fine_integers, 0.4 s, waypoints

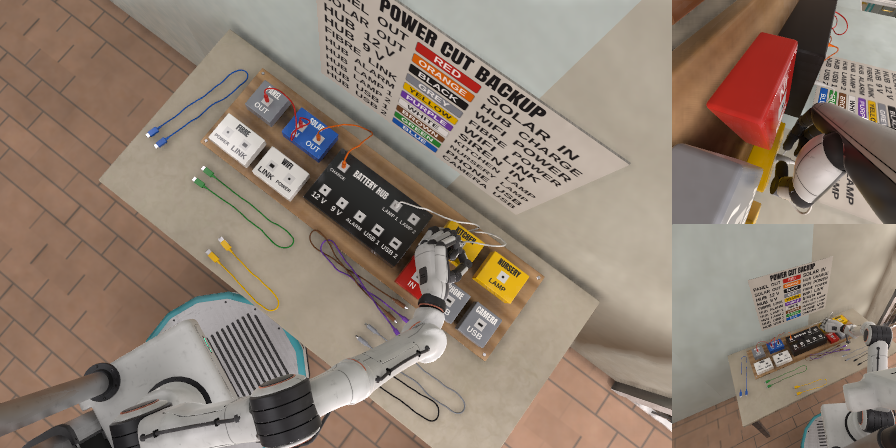R 873 -4 65, 91 1 -41, 0 100 3, 10, tips 24 44 155, 25 90 157, 9 61 105, -14 58 93, -30 56 83. Base. Camera 529 49 1277, 7 13 -99, 86 -51 0
87296,-406,6494,233,19911,271,1034,2407,4386,15472,2493,8975,15668,866,6124,10515,-1377,5751,9338,-3049,5624,8342,0,0,0

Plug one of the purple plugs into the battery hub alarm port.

85554,-511,7280,240,19916,273,1035,2420,4463,15473,2478,8960,15628,846,6163,10496,-1381,5733,9378,-3037,5579,8411,-1,-1,0
